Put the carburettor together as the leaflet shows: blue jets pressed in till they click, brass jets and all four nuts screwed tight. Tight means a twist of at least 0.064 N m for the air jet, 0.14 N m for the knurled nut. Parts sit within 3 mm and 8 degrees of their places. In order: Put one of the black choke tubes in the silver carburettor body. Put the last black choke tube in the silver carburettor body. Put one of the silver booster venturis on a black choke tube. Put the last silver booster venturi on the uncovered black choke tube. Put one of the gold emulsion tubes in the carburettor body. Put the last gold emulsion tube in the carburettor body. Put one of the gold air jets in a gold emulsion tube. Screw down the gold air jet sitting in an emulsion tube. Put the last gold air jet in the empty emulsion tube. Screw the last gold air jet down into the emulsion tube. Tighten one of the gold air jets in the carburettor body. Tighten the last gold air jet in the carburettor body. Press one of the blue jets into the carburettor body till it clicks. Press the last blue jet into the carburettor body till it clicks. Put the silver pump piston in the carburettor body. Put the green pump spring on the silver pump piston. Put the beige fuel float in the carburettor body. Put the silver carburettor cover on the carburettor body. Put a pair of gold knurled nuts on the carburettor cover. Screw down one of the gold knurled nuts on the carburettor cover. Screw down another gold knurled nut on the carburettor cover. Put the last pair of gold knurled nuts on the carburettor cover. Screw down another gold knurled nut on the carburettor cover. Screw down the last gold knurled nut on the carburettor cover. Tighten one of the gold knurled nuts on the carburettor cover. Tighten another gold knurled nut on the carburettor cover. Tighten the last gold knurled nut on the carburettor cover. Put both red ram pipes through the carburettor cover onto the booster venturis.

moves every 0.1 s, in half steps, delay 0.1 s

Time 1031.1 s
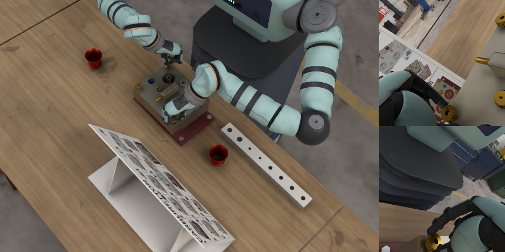C559 R509803484500600500600500506000t503529605i523547605m506537563e458785541 L513803434500600500591501542013t512479604i513442605m505464562e600763409

Rt509506498i495494497
Rt510507498i495494497
Rt511508498i495494497
Rt511509497i495493497
Rt510510497
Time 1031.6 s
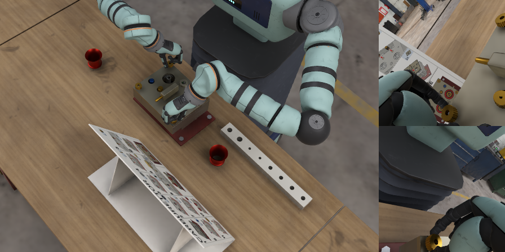C559 R510803484500600500600500506005t507526605i518550605m506537563e458785541 L513803435500600500591501542013t512479604i513442605m505464562e600763409

Rt509511497
Rt505499500i498503500
Rt503496500i498506500
Rt502495500i499506500
Rt497497499i503504500
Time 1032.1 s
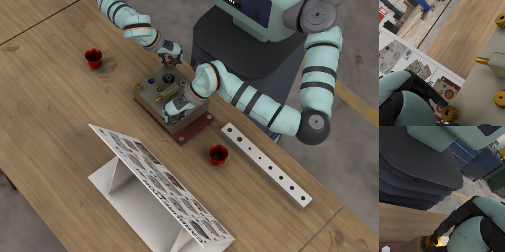C559 R510803484500600500600500506011t514522605i513554605m506537563e458785541 L513803435500600500591501542013t512479604i513442605m505464562e600763409

Rt491500500i509500500
Rt486504500i512496500
Rt487507500i511494500
Rt494508500i505493500
Rt503510499i498491498
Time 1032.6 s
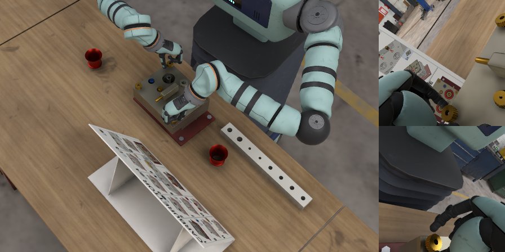C559 R510803484500600500600500506008t500524605i526552605m506537563e458785541 L513803435500600500591501542013t512479604i513442605m505464562e600763409

Rt509512499i494489497
Rt510508499
Rt509506499i496494498
Rt509506499i496494498
Rt509506499i495494498
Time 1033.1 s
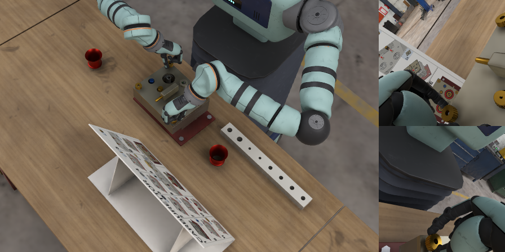C559 R509803484500600500600500506000t503529605i523547605m506537563e458785541 L513803434500600500591501542013t512479604i513442605m505464562e600763409

Rt510507498i495494497
Rt511507498i495494497
Rt511509497i496493497
Ri496493497
Rt509511497
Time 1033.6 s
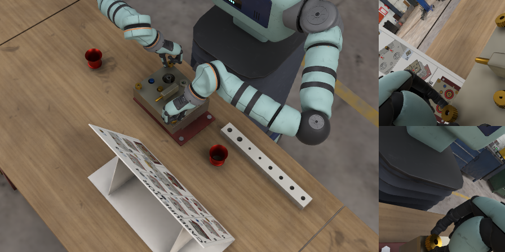C559 R510803484500600500600500506006t508525605i517550605m506537563e458785541 L513803434500600500591501542013t512479604i513442605m505464562e600763409

Rt505500500i497503500
Rt504497499i498505500
Rt502495499i498506500
R502498502t499496500i501505500
Rt493498500i506502500
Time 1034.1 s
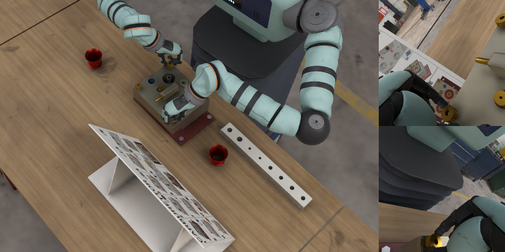C559 R510803484500600500600500506013t514521604i513556605m506537563e458785541 L513803435500600500591501542013t512479604i513442605m505464562e600763409

Rt488503500i512497500
Rt487507500i513494500
Rt491508500i508493500
Rt499509500i500491499
Rt507511499i495489498
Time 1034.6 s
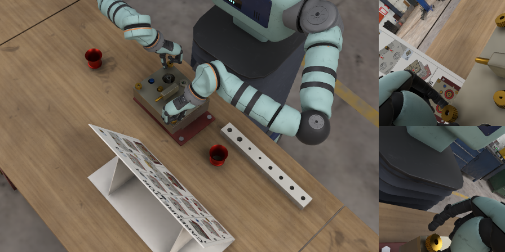C559 R510803484500600500600500506006t499525605i527551605m506537563e458785541 L513803435500600500591501542013t512479604i513442605m505464562e600763409

Rt509511499i493489497
Rt510506500i496494498
Rt509506499i496494497
Rt509506498i496495497
Rt510506498i495495497
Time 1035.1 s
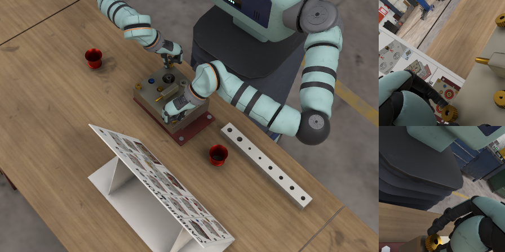C559 R510803484500600500600500506001t503529605i522547605m506537563e458785541 L513803435500600500591501542013t512479604i513442605m505464562e600763409

Rt511507498i495494497
Ri495494497
Rt510509497i496493497
Rt510510497i497492497
hold
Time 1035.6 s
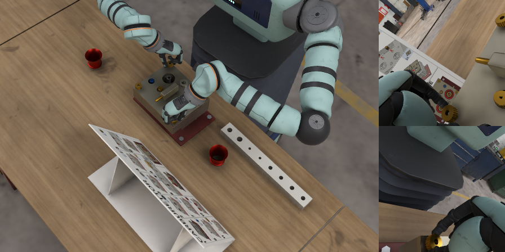C559 R510803484500600500600500506006t509525605i515550605m506537563e458785541 L513803435500600500591501542013t512479604i513442605m505464562e600763409

Rt504498500i498504501
Rt502495500i498506501
Ri499506500
Rt496497500i504504500
Rt490501500i510500500
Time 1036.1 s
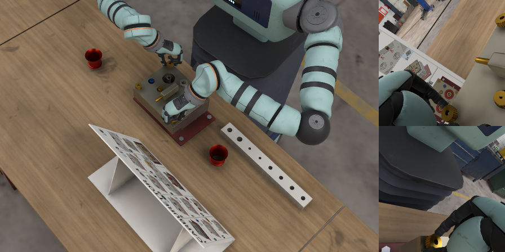C559 R510803484500600500600500506014t514520605i513556605m506537563e458785541 L513803435500600500591501542013t512479604i513442605m505464562e600763409

Rt486505500i513495500
Rt489508500i511493500
Rt496509499i504492499
Rt504511499i497490498
Rt509511499i493489497
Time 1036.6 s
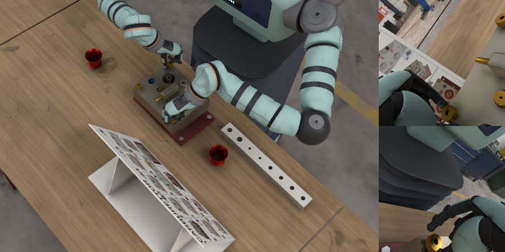C559 R510803484500600500600500506003t500527605i526549605m506537563e458785541 L513803435500600500591501542013t512479604i513442605m505464562e600763409

Rt510507500
Ri496494498
Rt509506499i496494498
Rt509507498i495494497
Rt510507498i495494497
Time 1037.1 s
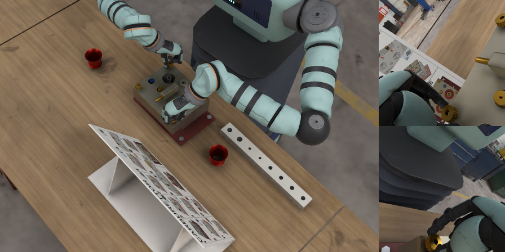C559 R510803484500600500600500506001t503528605i522547605m506537563e458785541 L513803435500600500591501542013t512479604i513442605m505464562e600763409

Rt511508497i495494496
Rt511509497i496493497
Ri496493497
Rt509511497
Rt505499500i497503500
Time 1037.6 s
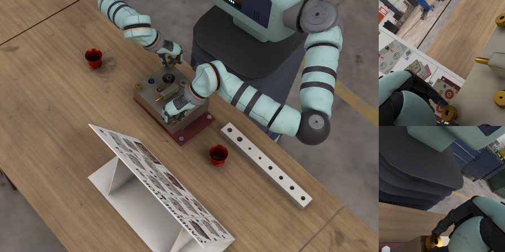C559 R510803484500600500600500506007t510524605i515551605m506537563e458785541 L513803434500600500591501542013t512479604i513442605m505464562e600763409

Rt503497499i498505500
Rt502495499i498506500
Rt498497500i502504500
Rt492499500i508501500
Rt487504500i512497500
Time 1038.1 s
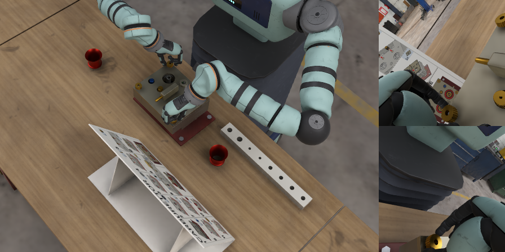C559 R510803484500600500600500506014t513520605i514556605m506537563e458785541 L513803435500600500591501542013t512479604i513442605m505464562e600763409

Rt487507500i512494500
Rt493508500i507493500
Rt501509500i499491499
Rt507511499i494489497
Rt509511499i494489497
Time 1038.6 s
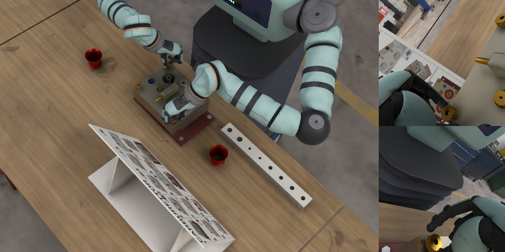C559 R510803484500600500600500506001t501528605i525548605m506537563e458785541 L513803435500600500591501542013t512479604i513442605m505464562e600763409

Rt509506500i496494498
Rt509506499
Rt509506498i495495497
Rt510506498i495495497
Rt511507498i495494497
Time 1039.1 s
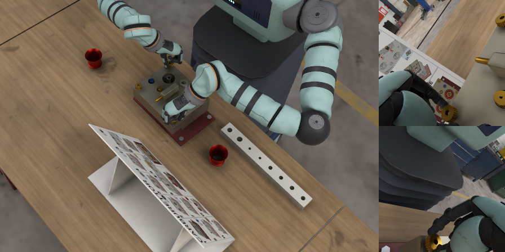C559 R510803484500600500600500506002t504528605i521548605m506537563e458785541 L513803435500600500591501542013t512479604i513442605m505464562e600763409

Rt511508497i495494497
Ri496493497
Rt510511497i497492497
hold
Rt504498500i498504500
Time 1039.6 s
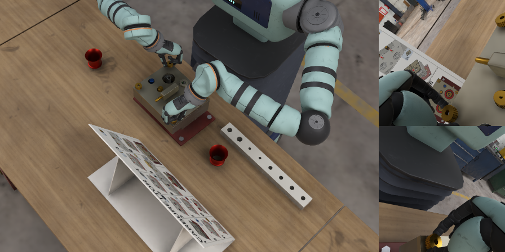C559 R510803484500600500600500506007t511524605i514551605m506537563e458785541 L513803435500600500591501542013t512479604i513442605m505464562e600763409

Rt502495500i498507500
Rt500495500i500506500
Rt494498500i505503500
Rt489502500i511498500
Rt486506500i513495500
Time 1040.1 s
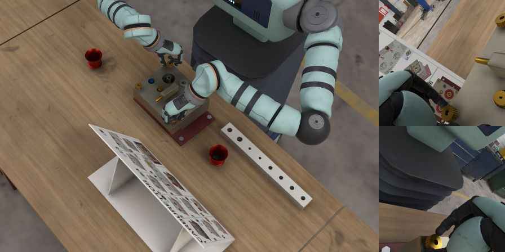C559 R510803484500600500600500506014t511520605i515557605m506537563e458785541 L513803435500600500591501542013t512479604i513442605m505464562e600763409

Rt490507500i509493500
Rt498509499i502492499
Rt506511499i496490498
Rt509512499i493489497
Rt509506499i495493498
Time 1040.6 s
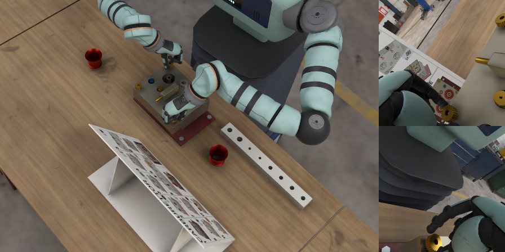C559 R509803484500600500600500506000t501529605i524547604m506537563e458785541 L513803435500600500591501542013t512479604i513442605m505464562e600763409

R502498502t509506499
Rt509506499i496494498
Rt510507498i496494497
Rt510507498i495494497
Rt510508498i495494497
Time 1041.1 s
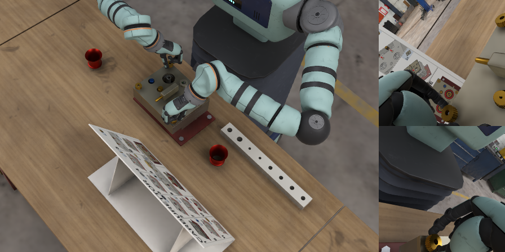C559 R510803484500600500600500506003t504527605i520548605m506537563e458785541 L513803435500600500591501542013t512479604i513442605m505464562e600763409

Rt511509497
Ri496492497
Rt509511497i498492497
Rt504499500i497503500
Rt503496499i499506500
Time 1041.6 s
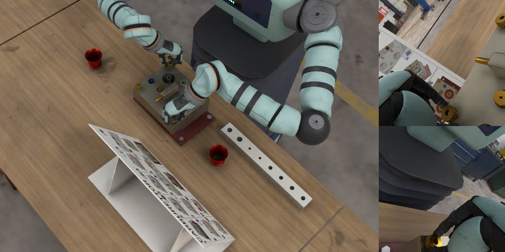C559 R510803484500600500600500506007t512524605i513551605m506537563e458785541 L513803435500600500591501542013t512479604i513442605m505464562e600763409

Rt501495499i499506500
Rt497497500i503504500
Rt491500500i509500500
Rt487505500i513496500
Rt488507500i512494500
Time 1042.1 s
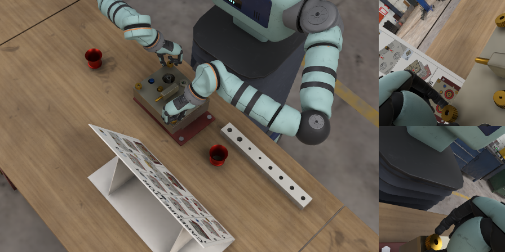C559 R510803484500600500600500506014t508520605i518556605m506537563e458785541 L513803435500600500591501542013t512479604i513442605m505464562e600763409

Rt494508500i505493500
Rt502510500i498491499
Rt508512499i493488497
Rt510507500
Ri496494498
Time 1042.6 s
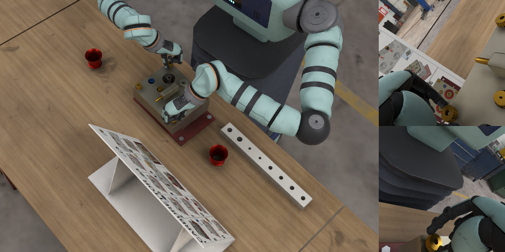C559 R510803484500600500600500506000t502529605i523547605m506537563e458785541 L513803435500600500591501542013t512479604i513442605m505464562e600763409

Rt509506499i496494497
Rt509506498
Rt510507498i495494497
Rt511507497i495494497
Rt511508497i495494497
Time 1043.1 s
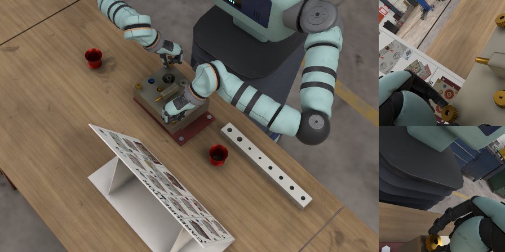C559 R510803484500600500600500506003t505527605i520549605m506537563e458785541 L513803435500600500591501542013t512479604i513442605m505464562e600763409

Rt511510497i496493497
Ri497492497
Rt505500500i497502500
Rt503497500i498505500
Rt502495500i499506500
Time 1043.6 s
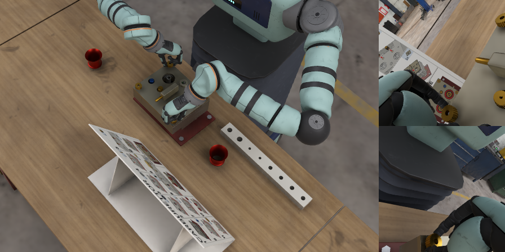C559 R510803484500600500600500506008t513523605i513552605m506537563e458785541 L513803435500600500591501542013t512479604i513442605m505464562e600763409

Rt499496500i501505500
Rt493499500i506502500
Rt487503500i511497500
Rt486506500i512494500
Rt491508500i508493500
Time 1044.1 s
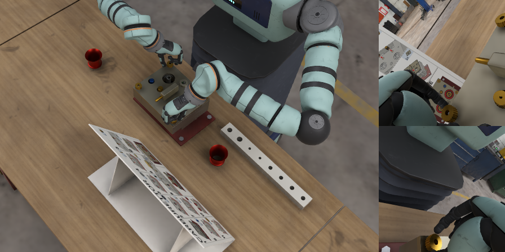C559 R510803484500600500600500506013t505521605i521556605m506537563e458785541 L513803435500600500591501542013t512479604i513442605m505464562e600763409

Rt500509499i501492499
Rt507512499i495489498
Rt510511499i494489497
Rt510506500i496493498
Rt509506499i496494497
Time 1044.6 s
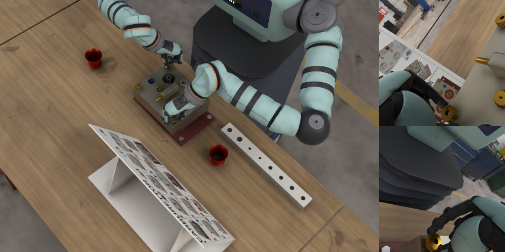C559 R510803484500600500600500506000t502529605i523546605m506537563e458785541 L513803434500600500591501542013t512479604i513442605m505464562e600763409

Rt509506498i495494497
Rt510506498
Rt510507498i495494497
Rt511508497i495494497
Rt511509497i495493497
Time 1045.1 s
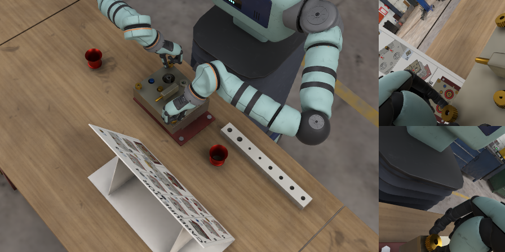C559 R510803484500600500600500506004t505526605i519549605m506537563e458785541 L513803435500600500591501542013t512479604i513442605m505464562e600763409

hold
Rt508511497
Rt503499500i498503500
Rt503496500i499506500
Rt501496500i499506500
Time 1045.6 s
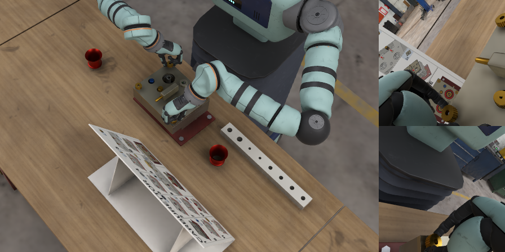C559 R510803484500600500600500506009t513523605i513552605m506537563e458785541 L513803435500600500591501542013t512479604i513442605m505464562e600763409

Rt496497500i504504500
Rt490501500i510500500
Rt486505500i513496500
Rt489507500i510493500
Rt496508500i504492500
